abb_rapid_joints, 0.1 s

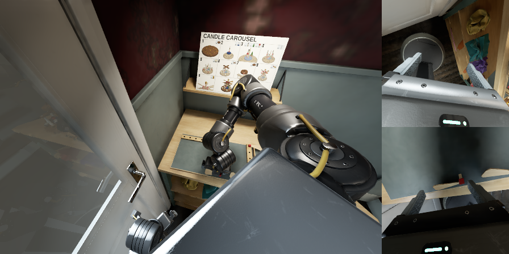R joints 78 45 -135 135 -61 -56 49, 300 -347 73, 23 -13 -97, -79 -61 -10, 103. L joints -5 5 -55 122 0 -100 60, 253 -18 60, 13 -22 -97, 7 -97 23, 110. Torso joints 902. Base. Head -38 47. Camera 113 -49 748, 54 -42 -73, -62 -79 0
T_ROB_R: MoveAbsJ [77.7,45.0,-134.7,135.4,-61.5,-56.2,48.8], vmax, fine, tool0;
T_ROB_R: g_MoveTo 103.4;
T_ROB_L: MoveAbsJ [-4.7,5.0,-55.2,121.8,0.3,-100.1,60.1], vmax, fine, tool0;
T_ROB_L: g_MoveTo 110.0;
Set_torso [902.3];
Set_base [0.0,0.0,0.0];
Set_head [-38.1,46.6];

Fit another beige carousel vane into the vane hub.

T_ROB_R: MoveAbsJ [73.2,47.3,-130.4,133.3,-61.1,-57.2,44.0], vmax, fine, tool0;
T_ROB_L: MoveAbsJ [-4.6,5.1,-55.3,121.8,0.3,-100.2,60.2], vmax, fine, tool0;
Set_base [-0.1,-0.1,0.0];
